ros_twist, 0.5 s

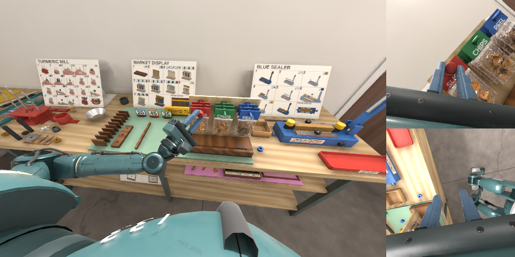R 366 -342 333, -1 0 -100, -99 -14 1, 35. L 468 91 218, 85 -43 31, 6 -50 -87, 21. Base. Head 14 42. Camera 110 20 487, 72 18 -67, 24 -97 0

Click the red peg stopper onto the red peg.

right_twist: {linear: {x: 0.000, y: 0.000, z: 0.000}, angular: {x: 0.00, y: 0.00, z: 0.00}}
right_gripper: {position: 0.035}
left_twist: {linear: {x: -0.010, y: -0.002, z: -0.001}, angular: {x: 0.00, y: 0.00, z: 0.00}}
left_gripper: {position: 0.000}
cmd_vel: {linear: {x: 0.000, y: 0.000}, angular: {z: 0.000}}
head: {pan: 0.00, tilt: 0.00}
